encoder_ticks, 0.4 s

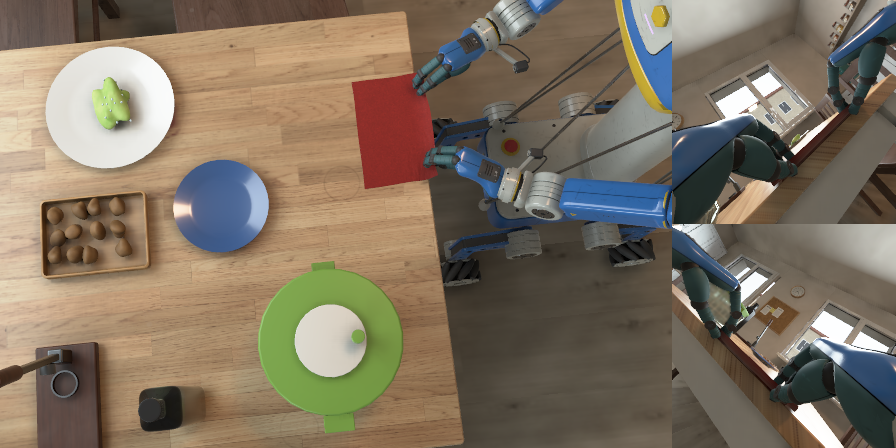R joints -21 13 -29 79 1 30 2, 383 -75 764, 67 32 -67, 61 28 74, 0, tips 15 40 126, 21 57 126, 4 53 127. L joints -21 12 -28 79 -2 30 4, 384 75 763, 67 -32 -67, -61 27 -74, 0, tips 15 -42 125, 22 -58 126, 4 -55 126. Torso joints 749. Base. Camera 618 473 2160, -2 -21 -98, -99 11 0
1806,2196,1717,2951,2055,2391,2070,0,15,40,126,21,57,126,4,53,127,1805,2188,1728,2947,2026,2393,2095,0,15,-42,125,22,-58,126,4,-55,126,749,0,0,2048

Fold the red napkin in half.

1798,2258,1705,3170,2101,2050,2145,0,18,75,110,19,32,115,5,38,119,1800,2260,1704,3168,2071,2052,2178,0,18,-68,112,19,-40,118,5,-44,120,749,0,0,2048
